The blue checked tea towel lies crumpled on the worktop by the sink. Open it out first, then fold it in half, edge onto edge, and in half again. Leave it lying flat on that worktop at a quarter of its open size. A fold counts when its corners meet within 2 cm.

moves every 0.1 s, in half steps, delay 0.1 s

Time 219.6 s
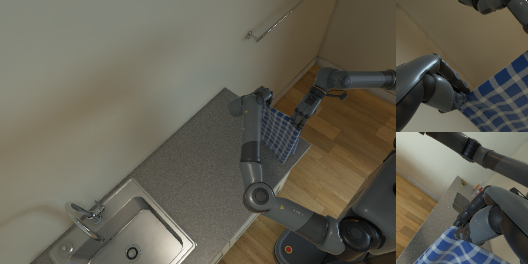C559 R580753403474593473435463434000t515536625i524551625m506552625r487546620e692737432 L549753432526593527435537434000t513455622i524444626m506438624r487449618e526723317

hold
hold
hold
hold
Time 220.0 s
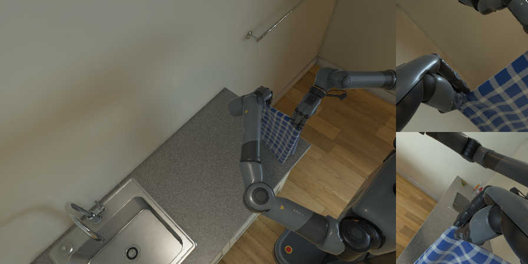C559 R580753403474593473435463434000t515536625i524551625m506552625r487547620e692737432 L549753432526593527435537434000t513455622i524444626m506438623r487449618e526723318

hold
hold
hold
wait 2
R490520487 L488520489
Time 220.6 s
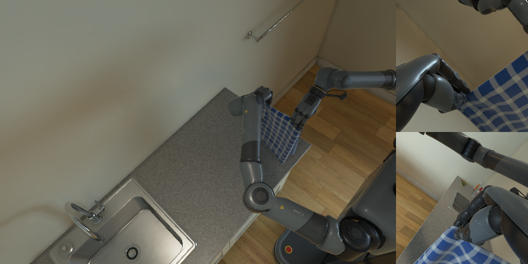C559 R580753403474593473435463434000t515536625i524551625m506552625r487547620e692737432 L549753432526593527435537434000t513455622i524444626m506438623r487449618e526723318

R474540474 L472540475
R459544460e469518510 L457546461
R448540450e458518512 L445540454
R441534443e442518513 L440536445
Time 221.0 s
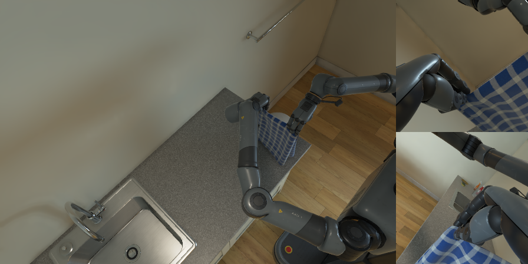C559 R575759398474593473435463434000t515536625i524551625m506552625r487547620e688740433 L544759427526593527435537434000t513455622i524444626m506438623r487449618e524726313

R440530441 L438532442
R440528441 L438528442e486512455
R439530439 L435530441e488512458
R440530441 L436532443e492514458
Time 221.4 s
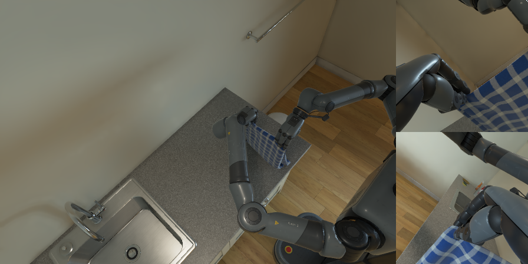C559 R562767386475593473435463433000t515536625i524551625m506552625r487547620e674744435 L531767414526593527435537434000t513455622i524444626m506438623r487449618e520730302

R441534440 L437536445e492518465
R442548442 L439548444e493518466
R443562443502500499500 L441562447498500501500
R446574447503500498500 L443574451497500502500
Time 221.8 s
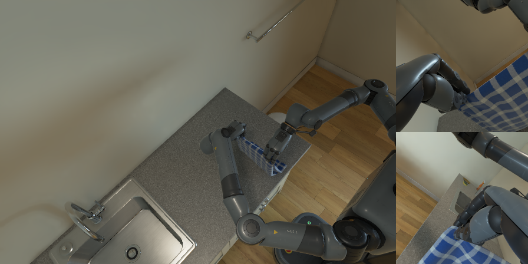C559 R549775373475593473435463433000t515536625i524551625m506552625r487547620e658748434 L518775402526593527435537434000t513455622i524444626m506438623r487449618e519734294

R449580449503502498500 L447580453495500503500
R449582449503502498500 L448584455496500505500
R449582449503500498500 L448584455496500505500e502526496
R452580450505500497500 L451580455494500506500e503522501
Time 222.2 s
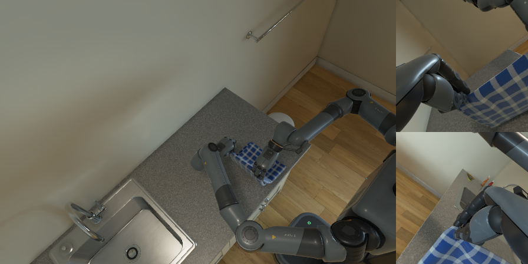C559 R538792362478594476434467433000t515536625i524551625m506552625r487547620e644756429 L507792391524594524434534433000t513455622i524444626m506438623r487449618e519741290

R453578451508500495500 L452578457493500507500e505524504
R456576452511500491500 L456576459492500510500e504524507
R458574455514502489500 L458572463490500511500e505520511
R459570457516502488500 L461572463489500512500e503518517
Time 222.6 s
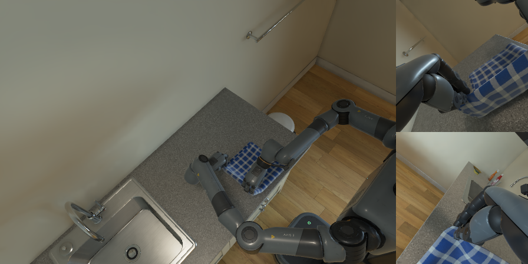C559 R527809352483597481433474431000t515536625i524551625m506552625r487547620e630762419 L497809381519596520433528431000t513455622i524444626m506438623r487449618e519746291

R459568457515500486500 L462568465489500512500
R462562458513500487500 L463560467490500511500
R464554461513500490500 L467554469493500511500
R469544465512500493500 L468546471496498509500
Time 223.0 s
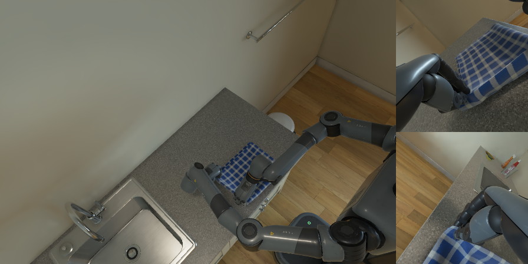C559 R519824343493599491431489429000t515536625i524551625m506552625r487547620e616764406 L488824372512599512431517429000t513455622i524444626m506438623r487449618e521750294

R471538469508500495500e460496440 L471538473500496507500
R471536469507500493500e460488435 L472532475501496506500
R475530471506502494500e462484439 L475530478501498506500
R486518481505502497500e479488463 L484520486
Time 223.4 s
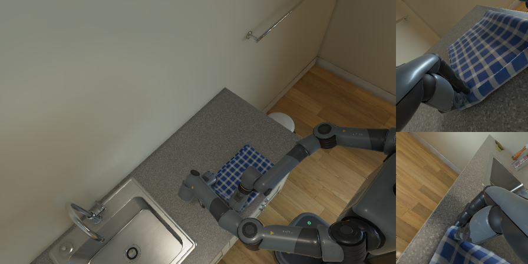C559 R512833337499600498430498428000t515536625i524551625m506552625r487547620e607763392 L482833366507599511432513428000t513455622i524444626m506438623r487449618e522754295

hold
hold
hold
hold
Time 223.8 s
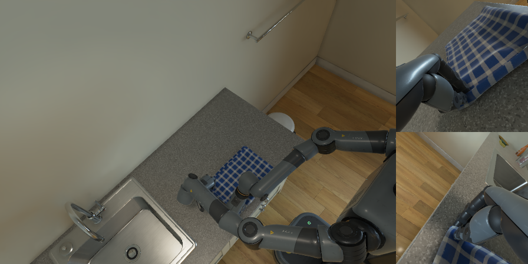C559 R511835334500600500430500429000t515536625i524551625m506551625r487547620e604761387 L480835364505599511432512428000t513455622i524444626m506438623r487449618e522755296

hold
Rt507537482i499482491m500490495r500498499 Lt505503500i499507496m500504502r499492503
Rt504521491i500495497m500501498r499508501 Lt505520502i501489497m500498502r499486503
Rt502495498i501515500m500515500r498524503 Lt506528501i502481495m500491501r498482502
